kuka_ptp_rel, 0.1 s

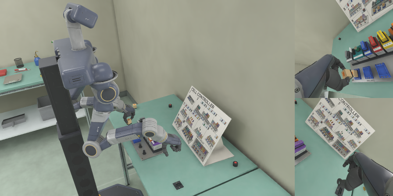R joints -1 -17 38 122 32 -78 -36, 329 -319 143, 0 0 -100, 100 9 0, 26, tips 15 19 124, 15 75 126, 6 43 74, -10 40 66, -21 39 60. L joints 7 -31 -54 116 -64 -90 56, 238 104 116, -10 24 -97, -92 -40 0, 12, tips 16 -29 123, 16 -66 125, 6 -45 63, -10 -43 56, -22 -42 51. Torso joints 680. Base. Camera -68 -1171 986, 29 82 -49, 92 -38 -9

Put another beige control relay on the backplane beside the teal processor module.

L: PTP_REL {A1 -2.90, A2 -0.04, A3 2.42, A4 -1.26, A5 1.48, A6 4.62, A7 -2.41}
L: GRIP(0.0)
